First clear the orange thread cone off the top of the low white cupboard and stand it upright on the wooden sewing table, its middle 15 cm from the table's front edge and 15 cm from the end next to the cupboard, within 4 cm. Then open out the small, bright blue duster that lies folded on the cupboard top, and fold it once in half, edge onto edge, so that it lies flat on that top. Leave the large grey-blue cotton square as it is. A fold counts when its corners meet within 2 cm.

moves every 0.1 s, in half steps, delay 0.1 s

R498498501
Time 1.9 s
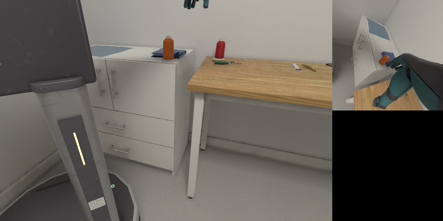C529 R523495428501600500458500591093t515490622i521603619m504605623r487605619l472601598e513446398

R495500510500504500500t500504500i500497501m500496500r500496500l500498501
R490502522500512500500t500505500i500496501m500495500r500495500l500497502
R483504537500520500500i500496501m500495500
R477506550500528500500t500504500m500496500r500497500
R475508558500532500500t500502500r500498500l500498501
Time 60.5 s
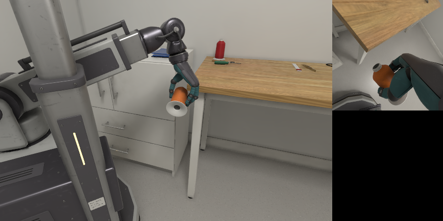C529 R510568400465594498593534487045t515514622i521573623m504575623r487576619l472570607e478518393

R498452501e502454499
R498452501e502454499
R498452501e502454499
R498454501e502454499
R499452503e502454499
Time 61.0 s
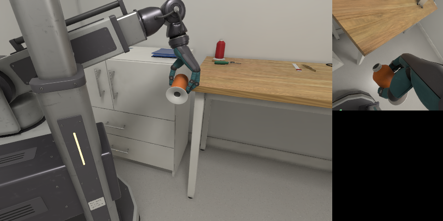C529 R510555400465594498593534487045t515514622i521573623m504575623r487576619l472570607e478506393

R499458503e502460499
R498466501e502468499
R498466501e501466497
R500466500e502466499
R500470500e501468497
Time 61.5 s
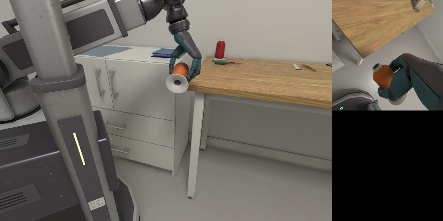C529 R510546400465594498593534487045t515514622i521573623m504575623r487576619l472570607e478497393

R498476501
R498484501e499484498
R498490501
hold
hold
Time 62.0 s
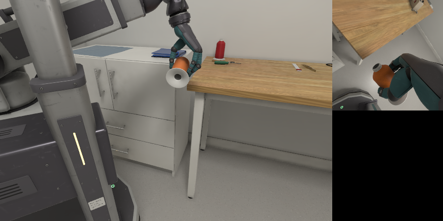C529 R510543400465594498593534487045t515514622i521573623m504575623r487576619l472570607e478493393

hold
R507492507504504495500
R517486516510510489500
R524484520515514486500
R531482523517516482500
R534482524517518482500t499528491m501488496r501496500
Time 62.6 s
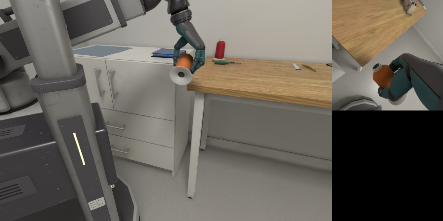C529 R516540404475596510595527481045t515514622i521573623m504575623r487576619l472570607e479492393

R532482525517518482500
R532484525518518480500
R532484525518518480500
R530486526519518481500t500530490i499482496m500487496r500495499
R530486526517518482500r500494499
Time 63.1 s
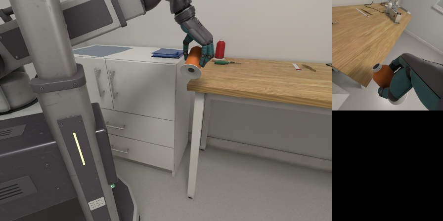C529 R525536410492596527594516470045t515514622i521574623m505576623r488577620l472570607e478492394

R531488523516518481500t500531490
R531490523518518480500t501532489
R530492526519518481500
R531492528519518481500
R532494525516518481500
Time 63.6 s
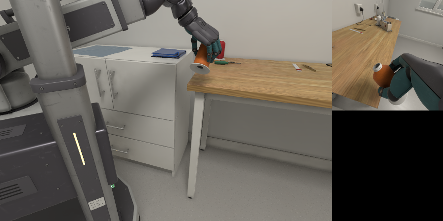C529 R535534419516588544589506456045t515515622i521574623m504576623r488576620l472570607e478496398

R532496525516518481500
R530496526519518481500
R530498526519518481500
R530500526518518480500
R532502525516518481500
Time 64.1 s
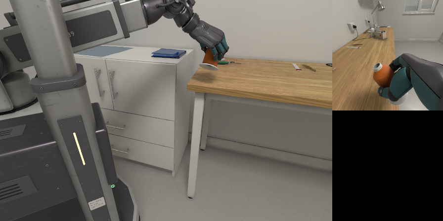C529 R545533426538575554582500442045t515515622i521574623m504576623r488576620l472570607e479503403

R533504527517518482500
R531506528517518482500
R530506526518518480500
R530508526518518480500
R533508527517518482500
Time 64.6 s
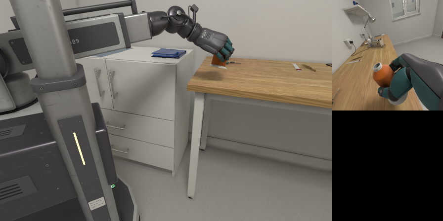C529 R554534432556560557572498431045t515515622i521574623m504576623r488577620l472570607e481510409

R532510530517520482500
R535510530519520481500
R538512531518518480500
R536520532514514484500
R532528530512510488500
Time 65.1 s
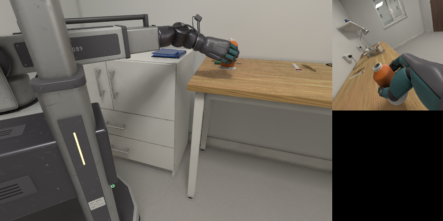C529 R565538441574538555559499420045t515515622i521574623m504576623r488577620l472570607e489522423

R520538518507506493500
R506542506
R498532501
R496522500
R497516499
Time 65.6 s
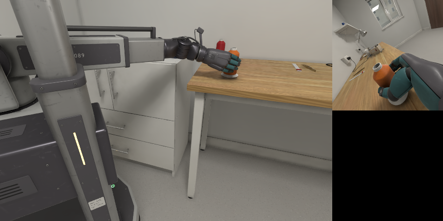C529 R568547444577534554557500418045t515515622i521574623m504576623r488577620l472570607e491532426

R497512499
R498506501
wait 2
Rt499517497i500490499m500493499r500497500
R498500501t499500500i499500500m499500500r499500500
R497498502t500499500i500501500m500501500r500501500l500501500
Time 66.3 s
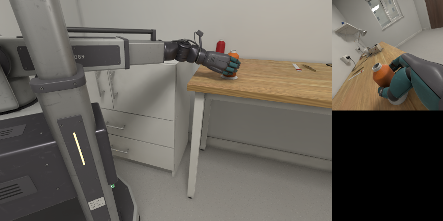C529 R568549443577534554557500418047t515514623i521575623m504576623r488577620l472570607e491533426

hold
R498498504t500500499i500501500m500501500r500501500l500502500
Rt500499500m500501500r500501500l500502500
R497496502t500495499i500504500m500505500r500505500l500505500
Rt500494500i500509500m500508500r500508500l501508499
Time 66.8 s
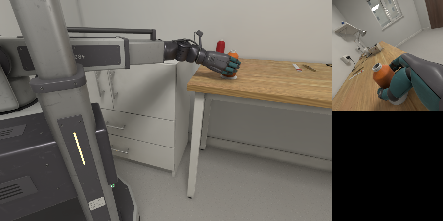C529 R568549444577535554557500418051t515512622i521577623m504579623r487579620l472572607e491533426

R498496501t500494500i500511500m500510500r500510500l501512498
R496494500t500494500i500511499m500510500r500511500l501513497
R483482492t500495500i500508499m500508500r500508500l499512497
R468470482l499509497
R457462472
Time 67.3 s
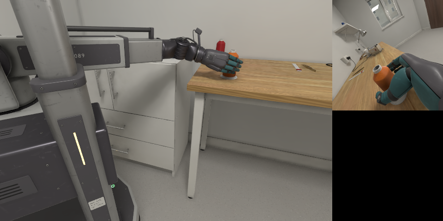C529 R565545442577535554557501418075t515502622i521592622m504593623r487593620l472591604e488530424

R452456471
R446452481494494501500
R445452494488488503500
R448456511480482505500
R450460526475476506500
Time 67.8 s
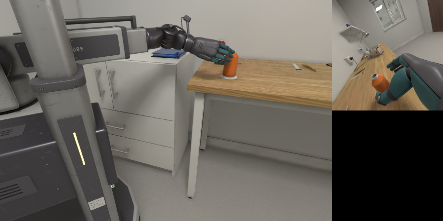C529 R551533438572541556563495423076t515502622i521592622m504593623r487594620l472593603e475519418

R453462534474474507500
R453462534474474507500
R454464535474474507500
R455466537474474507500
R457470541474474507500
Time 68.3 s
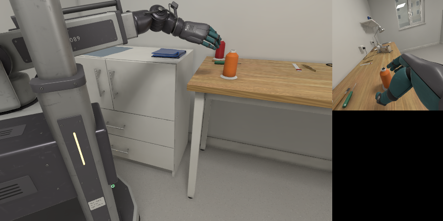C529 R539525446557558559578483440076t515502622i521592622m504593623r487594620l472593603e468509418

R459476548474474507500
R464482555474474507500
R467488560475474506500
R470494565475474506500
R472500569474474507500
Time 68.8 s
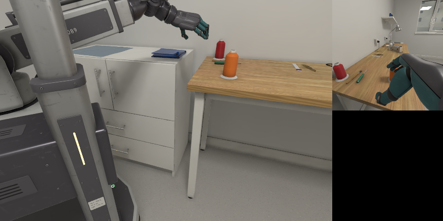C529 R529521460540574554590476464076t515502622i521592622m504593623r487594620l472593603e464499424

R474502572474474507500
R473502575474474507500
R473502575475474509500
R473504575475474509500
R474504577474474507500
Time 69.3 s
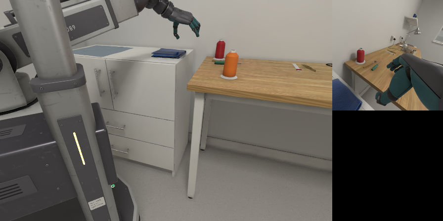C529 R520523481522589539597478495076t515502622i521592622m504593623r487594620l472593603e465492442

R474504577474474507500
R472508576474474507500
R469512575475474506500
R465520573476474507500
R462528572475474509500
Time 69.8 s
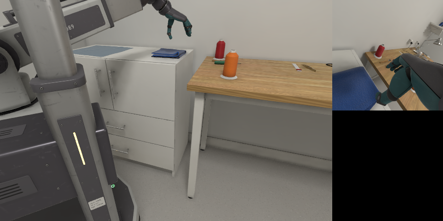C529 R512526500510598519596486523076t515502622i521592622m504593623r487594620l472593603e466489461

R460536569475476506500
R462538564477478505500
R468532548483484506500
R478524532489490505500
R487510517494494501500
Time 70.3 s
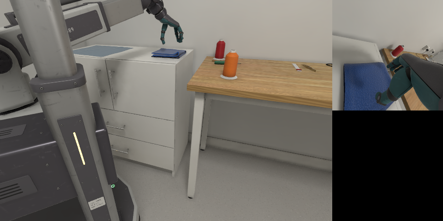C529 R504535514503600502591496541076t515502622i521592622m504593623r487594620l472593603e465492477

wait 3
R498500501
hold
R497500502
hold
hold
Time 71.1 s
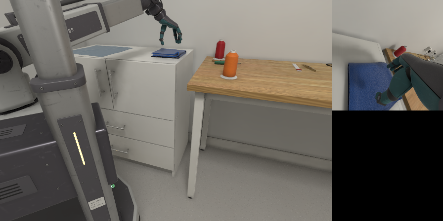C529 R503536514503600501591497542076t515502622i521592622m504593623r487594620l472593603e464492478

hold
R499516503
R499534503
R499542503
R498540504
R498538504
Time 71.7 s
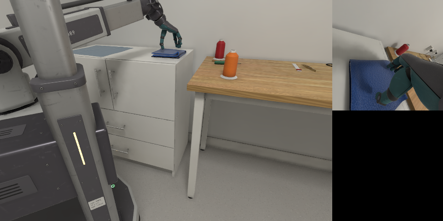C529 R503544515503600501591497542076t515502622i521592622m504593623r487594620l472593603e464499479

R495532503
R478516502
R454506502
R438502503
R434502503m500499500
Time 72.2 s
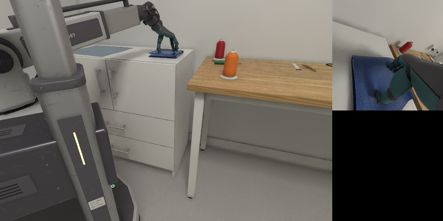C529 R495548515503600501591496542076t515503622i521593622m504594623r487594620l472593603e457503478

R434502503
R432502504
R432502504
R432502504
R432502504m500499499
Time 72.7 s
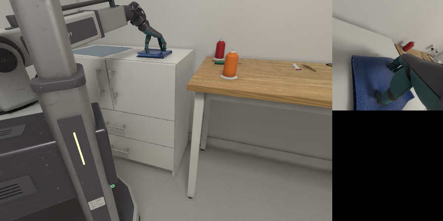C529 R480548516503600501591496542075t515503622i521593622m504593623r487594620l472593603e445503478

R432502504
R432502504t501498500
R432500504
R432500504
R434502503m500499501
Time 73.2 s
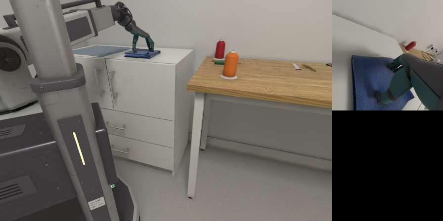C529 R462548516503600501591496542076t515502622i521593622m504593622r487594620l472593603e430503477

R441502503
R453502503
R472502503t501498499
Ri501500500
hold
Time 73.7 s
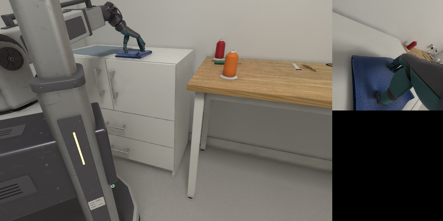C529 R451548517503600501591496542076t515502621i521593622m504593623r487594620l472593603e419503477

Rt501499500
R498498501t500504501i500497501m500498500r500498500l500498501
R498480501t501516501i499491501m500495500r500494500l500495502
R496462500502502499500t501528499i499485502m500491500r500494500
R482454497503508493500t502533495i499481501m500489499r500493500l500495502
R465454493503514486500t501525494i500484500m500489499r500493500l500495502
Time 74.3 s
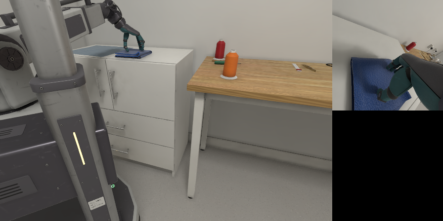C529 R450543516504600502591496541048t516521622i521582624m504586623r487588620l472588605e417498477

R450470488502518480500t499481501i500509499m500499500r500500499l500499500
R445486487503522477500t498476503i501511499m500500501r500499500l500498501
R442496486504524476500t499481503i500507499m500498500r500496500l500496501
R439496486507524477500t500500501i500495499m500495500r500491500
R442496486505522478500t500507500i500495500m500495500r500495500l500496501
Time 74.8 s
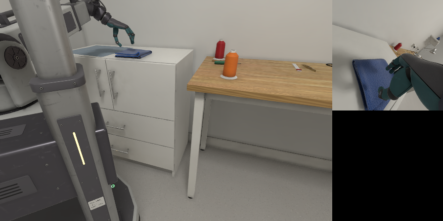C529 R439537513521598504595479525053t515514622i521583623m504581623r487584619l472584606e400499477

R450496488504520479500t500503500i500494500m500496500r500495500l500496501
R463498493502516485500t500501500m500497500r500496500l500496501
R474500495501510490500l500496501
R487500498500506496500t500501500
Rt500503500
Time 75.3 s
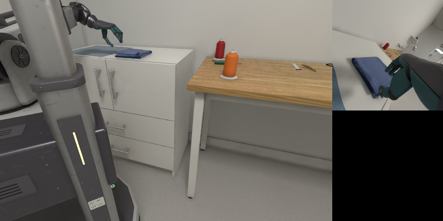C529 R428535510537593503592462508041t515518622i521575623m504574623r487575619l472577607e384504478

R499502503500500500500t501512497i500494499m500496499
Rt500501500i500501500m500500501
Rt499499500i500501500m500501500
Rt499496501
R500514500
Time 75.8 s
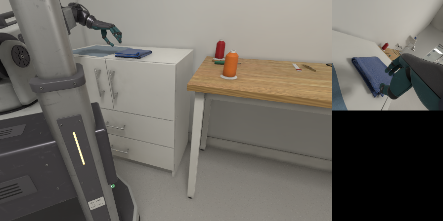C529 R427536510537593503592462508037t515522622i521574623m504574623r488575619l472576607e384504478

R500532500
R499544498
R499548498
R500542500
R500532500
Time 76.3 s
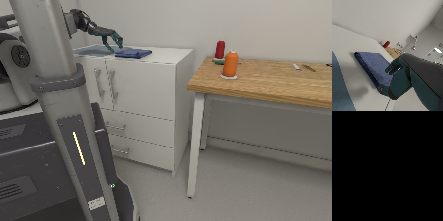C529 R427544509538593503592462508038t515521622i521574623m504574623r487575619l472576607e384511477

R500522500
R500520500
R501514502
Rt500497501
R502510503
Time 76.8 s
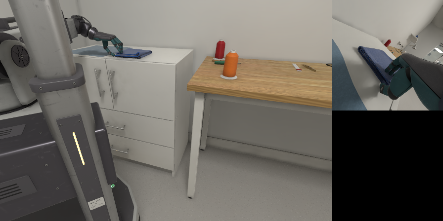C529 R427549509537593504593463508035t515525620i521574623m504575623r487575619l472576607e384515477

Rt500494502
Ri500501500r500499500l500499500
R501500502t500499502i500498500m500496500r500496500l500495500
R499486503t500500501i500497500r500495500
R501484502t500502501m500496500r500495500l500493500
R503492501t500504500i500497500m500496500r500495500l500492500
R506500501m500496500r500495500
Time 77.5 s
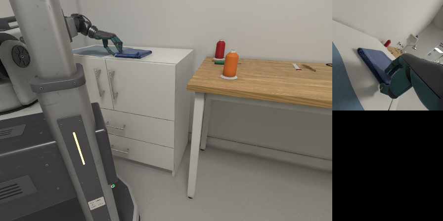C529 R427547509537593503592463508032t515525622i521572623m504571623r488570619l473571608e384513477

R508500502t500504500i500498500m500496500r500495500l500494500
R508500502t500504500i500498500m500496500r500495500l500496500
R508502502t500504500m500496500r500495500l500496500
R508502502t500504500i500498500m500496500r500495500l500497500
R508502502t500504500i500498500m500496500r500495500l500497500
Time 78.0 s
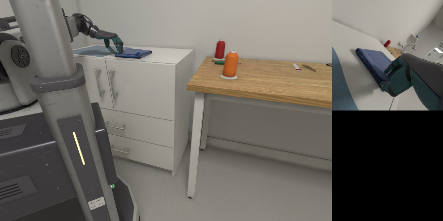C529 R430547509537593503592463508020t515531622i521569623m504564623r488561619l473561608e386514477

R507502503t500504500i500498500m500496500r500495500l500497500
R507502503t500504500i500498500m500496500r500495500l500496500
R506502501t500504500i500498500m500496500r500495500l500496500
R507502500t500504500i500497500m500495500r500495500l500495499
R506500501t499505500m500495500r500495500l500495499
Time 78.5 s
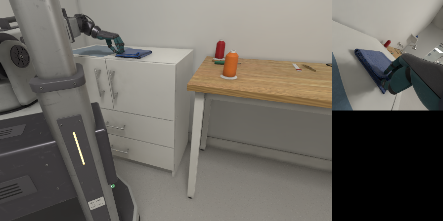C529 R431548510537593503592463508011t516536622i521566623m504559623r487554620l473556607e387514477

R502498503t499505500i500497500m500495500r500495500l500496499
R501484506t499505500i500497500m500495500l500497499
R504464510t500506500i500497500m500494500
R506456513t500507499i500497499m500493499
R506460513t500508498i500496499
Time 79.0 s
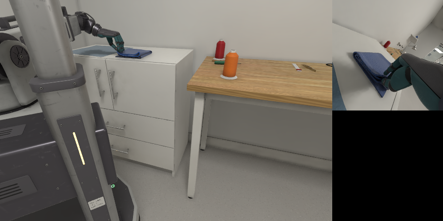C529 R433542511537593503592463508004t515539624i521562623m504554625r487548620l473550606e389509479

R504474510t500504498m501495498
R500488504i500499500
hold
Rm500496498
Ri500498499
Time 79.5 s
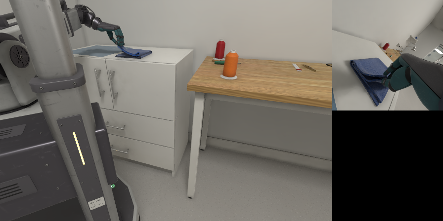C529 R433538512537593503592462508003t515539624i521560622m504553625r487548620l473550606e389506480

R505496511498494501500
R510488524498488504500i500499500
R517480539495482508500i500501500
R520474548495476510500
R521472553496474512500i500498500
R522472555495472510500i500496499
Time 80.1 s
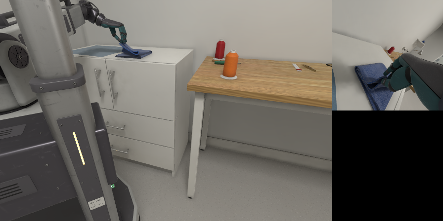C529 R437533521531595505592469523003t515539623i521561622m503552624r487548620l473550606e396498485

R524472554495472510500i500495499
R524474554495472510500
R522478555496472512500i500498500
R522484555496472512500i500496499
R524492554495472510500i500495499
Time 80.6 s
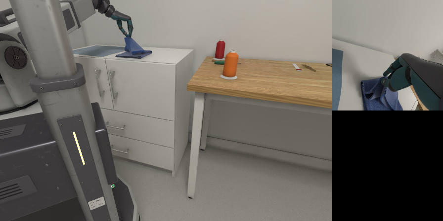C529 R443527535520598505586480547002t516539624i521558622m503552624r487548620l473550606e409489493

R523498556496472509500
R523506556497474511500
R522512555496474512500i500495499
R525522555495472510500
R525530560495472510500i500499500
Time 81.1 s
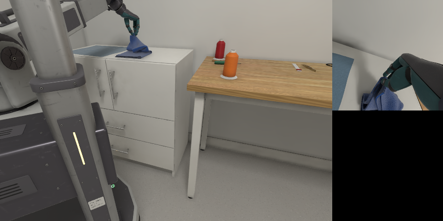C529 R449528550509600503573491568001t516538624i521556621m504552624r487548620l473550606e423487504

R526544561495476510500t500517493i499493498m501494497
R523554561496480509500t502528487i499488496m501491496
R521556553499484506500t503534481i498483493m501489494
R517552543500488504500i499484494
R512542535499494503500
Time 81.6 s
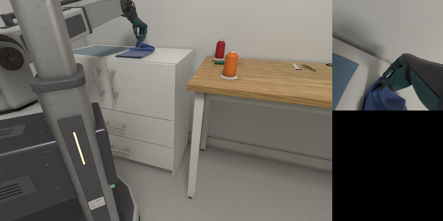C529 R455540565502600500559499581000t515540623i518556621m502550623r487548620l473550606e435496517

R509532525499498503500t504532482m503490495
R504520514t504532482i497484493m503489495
hold
Rt503531483i494486494
Ri492488495
